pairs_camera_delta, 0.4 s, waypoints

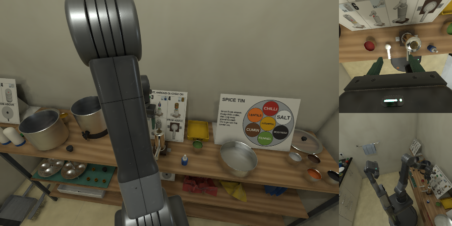R -119 62 769, -1 78 63, 99 10 -10, 72. Base. Camera 1531, 0 -76 -65

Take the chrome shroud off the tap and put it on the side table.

position x=+61 y=+13 z=+26 rotation rx=+0.7 ry=+0.0 rz=-0.8 | base forward=+0 left=+0 turn_left=+0.0
